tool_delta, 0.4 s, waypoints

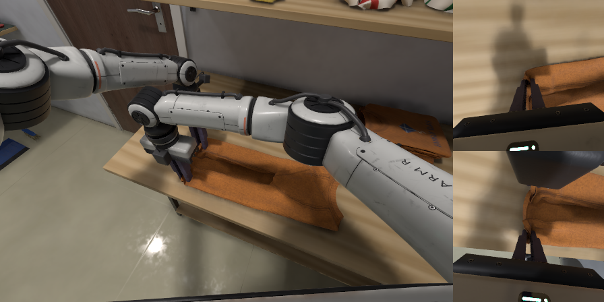R -122 498 300, 11 99 0, 93 -10 -34, 11. L -83 498 424, 10 99 -3, 94 -10 -34, 12. Base. Head -3 52. Camera 1294, 0 78 62, 100 0 0

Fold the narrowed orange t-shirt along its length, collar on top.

R500505501498501500497 L500506501498500500495 B500500500
